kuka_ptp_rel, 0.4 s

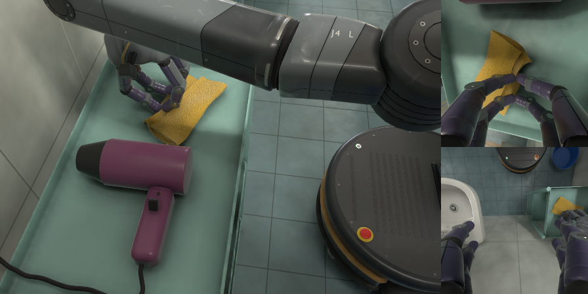R joints 113 30 -93 85 109 -100 -34, 679 -91 1123, 0 0 -100, 0 100 0, 151, tips 22 -87 176, 22 87 176, -22 87 176, -22 -87 176. L joints 71 29 -66 51 -108 100 21, 720 213 823, -18 0 -98, 98 4 -18, 0, tips 22 12 174, 22 -7 172, -22 -5 171, -22 8 172. Torso joints 572. Camera 538 698 1356, 9 -58 -81, -99 -15 -1

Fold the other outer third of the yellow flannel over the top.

L: PTP_REL {A1 0.86, A2 -2.01, A3 1.13, A4 -6.17, A5 0.10, A6 -1.19, A7 6.53}
